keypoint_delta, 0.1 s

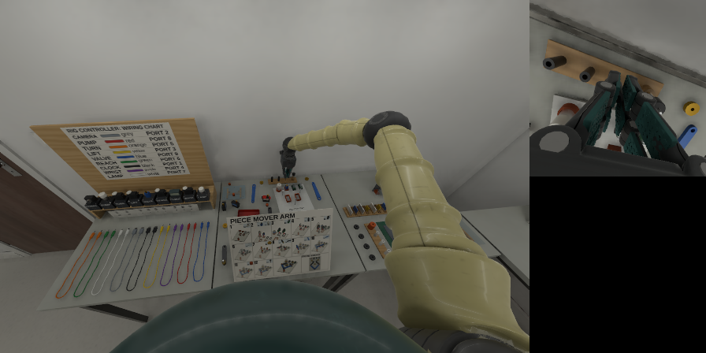R 136 781 804, -1 100 7, 98 0 18, 7. Base. Head -5 45. Camera 851, 0 71 71, 100 0 0

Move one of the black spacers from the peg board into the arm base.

R505475495507500502494500500 B500500500
